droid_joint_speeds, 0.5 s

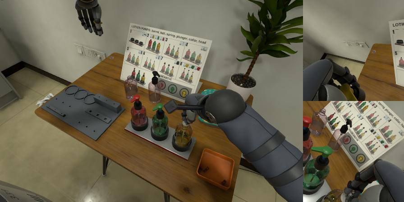R joints 69 43 -68 117 59 -68 38, 514 -72 167, 0 9 -100, 83 56 5, 0, tips 15 39 124, 24 55 127, 6 52 125, -10 43 56, -22 42 51. L joints 127 48 -116 90 77 -94 92, 591 362 332, 0 0 -100, -56 -83 0, 21, tips 15 -28 124, 21 -65 125, 4 -63 125, -13 -59 122, -28 -60 109. Torso joints 622. Base. Camera 174 -165 604, 57 39 -72, 56 -83 -1

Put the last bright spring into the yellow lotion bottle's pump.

[0.00, 0.00, 0.00, 0.00, 0.00, 0.00, 0.00, 0.78, 0.000, -0.020, 0.001, -0.001, 0.019, -0.001, 0.000, 0.025, 0.000, 0.000, -0.003, 0.007, -0.001, -0.002, 0.006, 0.00, 0.00, 0.00, 0.00, 0.00, 0.00, 0.00, 0.94, 0.000, 0.000, 0.000, 0.000, 0.000, 0.000, 0.000, 0.000, 0.000, 0.000, 0.000, 0.000, 0.000, 0.000, 0.000, 0.000, 0.000, 0.000, 0.000]
